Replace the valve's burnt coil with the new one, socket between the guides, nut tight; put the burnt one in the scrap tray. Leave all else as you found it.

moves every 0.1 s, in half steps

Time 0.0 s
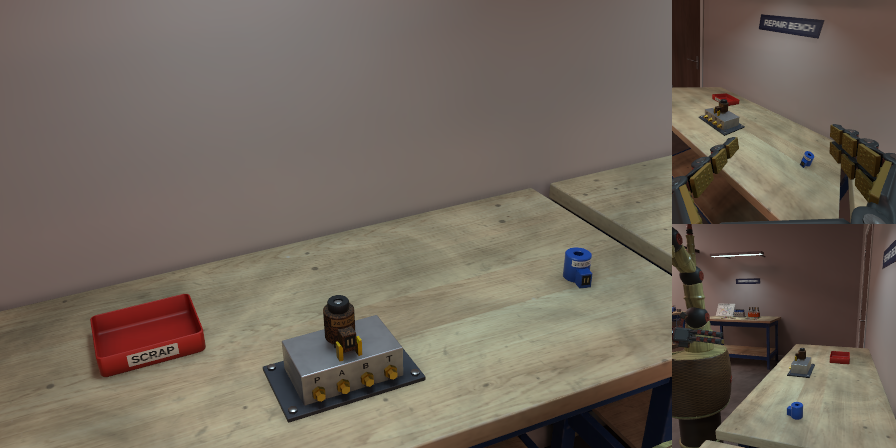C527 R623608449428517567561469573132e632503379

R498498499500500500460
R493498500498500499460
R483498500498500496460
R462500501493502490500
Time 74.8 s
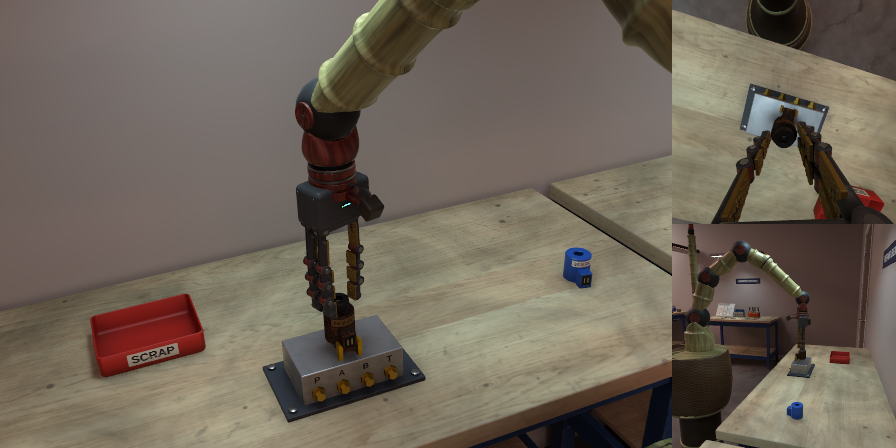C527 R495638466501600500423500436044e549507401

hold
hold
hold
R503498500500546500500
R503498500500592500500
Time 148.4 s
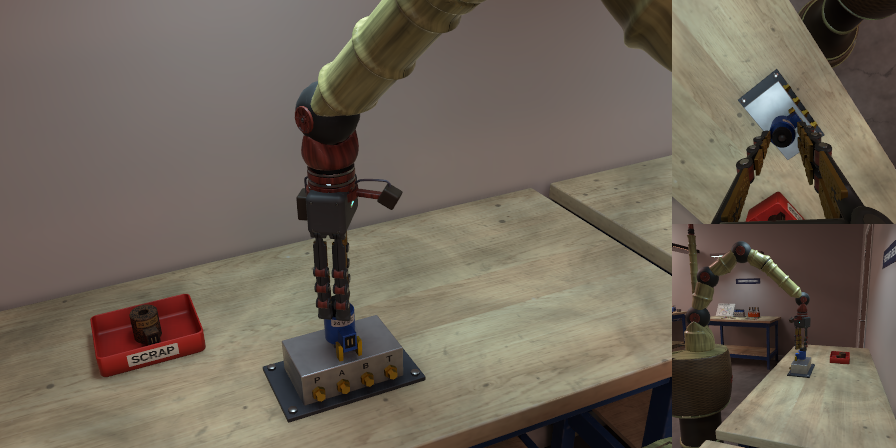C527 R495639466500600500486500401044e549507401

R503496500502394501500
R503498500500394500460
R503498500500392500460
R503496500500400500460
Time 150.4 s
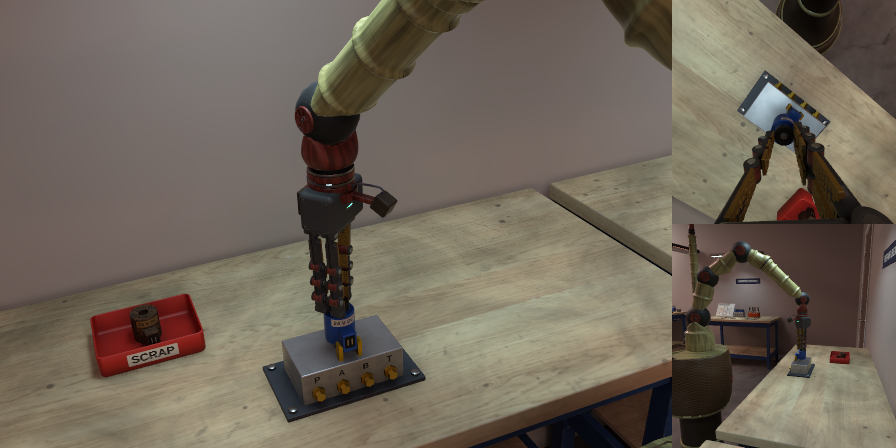C527 R495639467500600502444501417030e550507401

R506498492496602499500
R506498492494600501500
R506498492496600502500
R504498491496600502500
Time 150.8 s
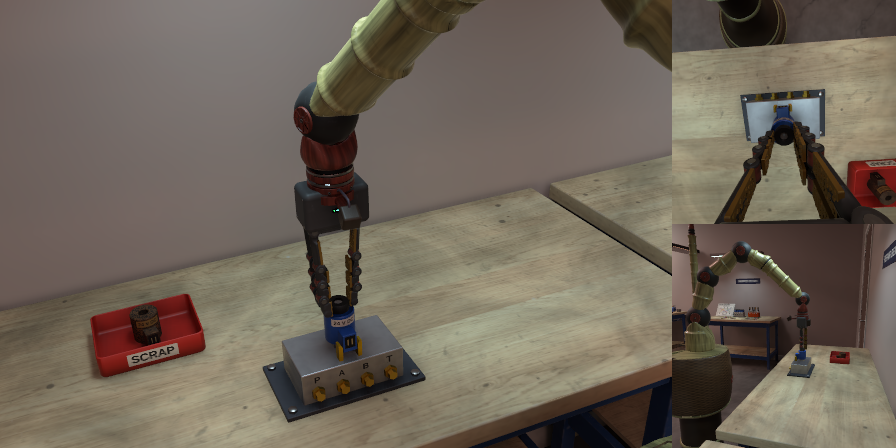C527 R495639467501600502403501475030e549507401

R504498491496592502500
R504498491496582502500
R504498491496578502500
R504498491496578502500
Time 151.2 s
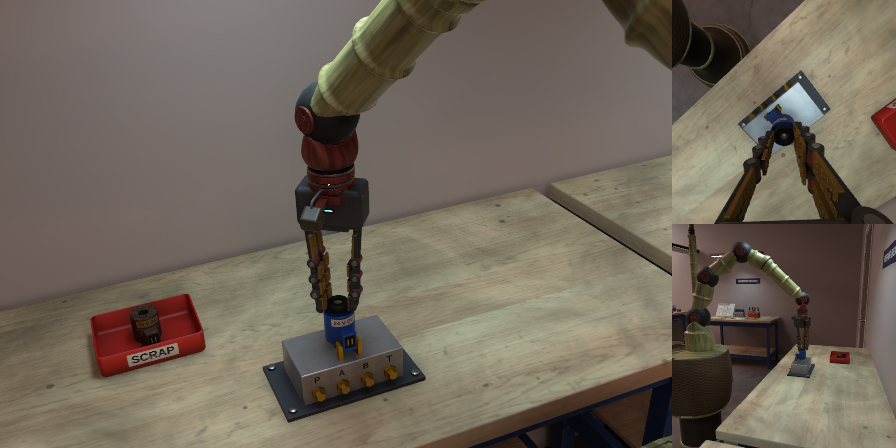C527 R495639467500600501406500534031e549507401

R503496492497578500500
R503496492497580500500
R505498494497580500500
R505498494497574500500
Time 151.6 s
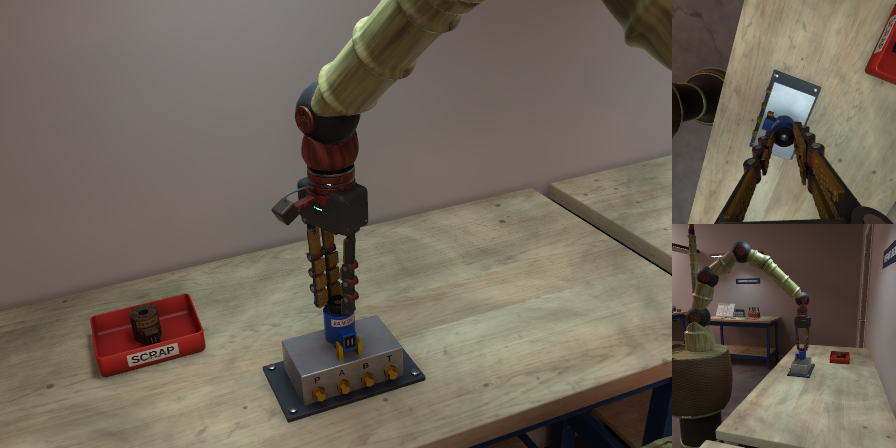C527 R495639467500600501436499577031e550507401

R506498495498550499500
hold
R508498496498510499500
hold
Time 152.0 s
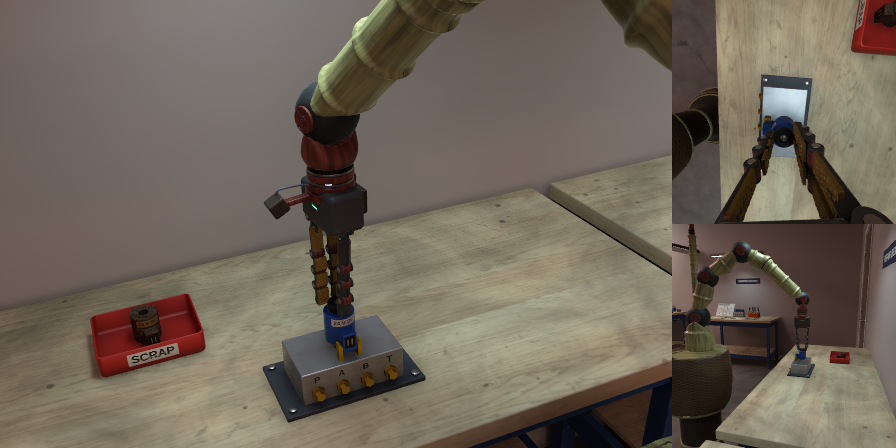C527 R495639466500600501453499588030e549507401

R506498495498508499500
R506498495498526499500
R506498495498544499500
R506498495498554499500
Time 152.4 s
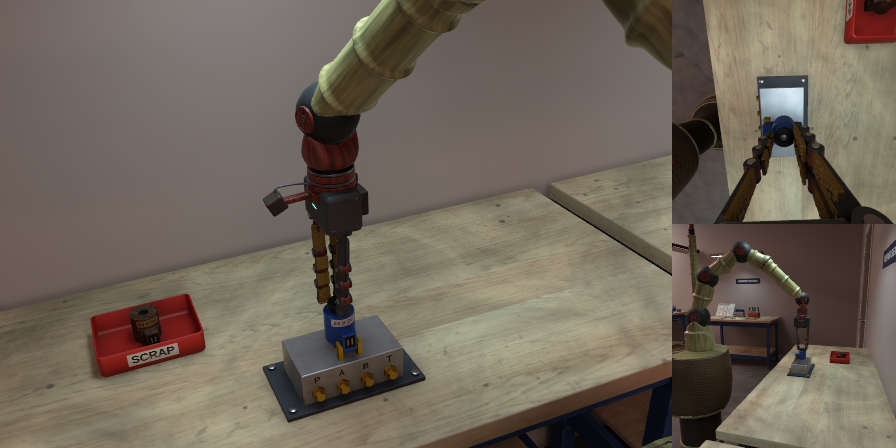C527 R495639467500600501466499594031e549507401

R506498495498554499500
R505498494497538500500
hold
hold
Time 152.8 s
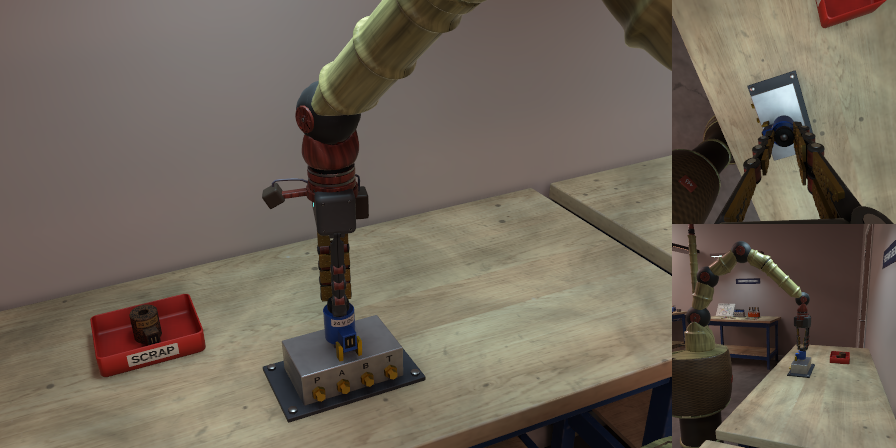C527 R495639467499600501489499599030e550507401

R503496500500500500500
hold
hold
hold
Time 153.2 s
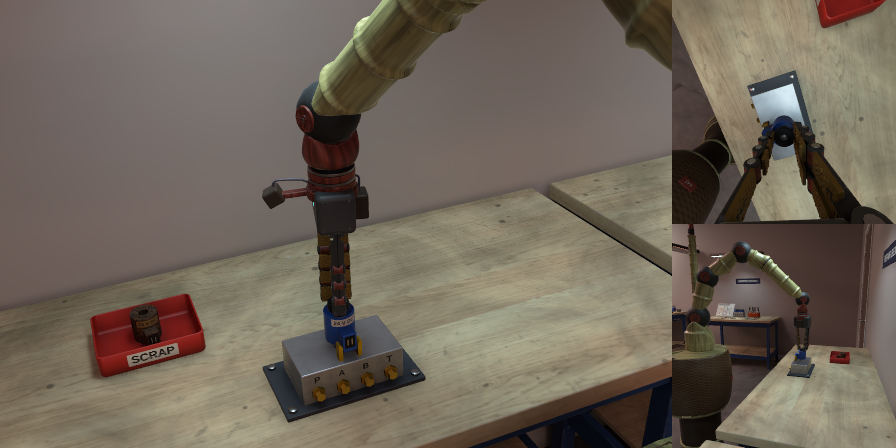C527 R495639467499600501489499599030e549508401

R501496498500500500512
hold
hold
hold
hold
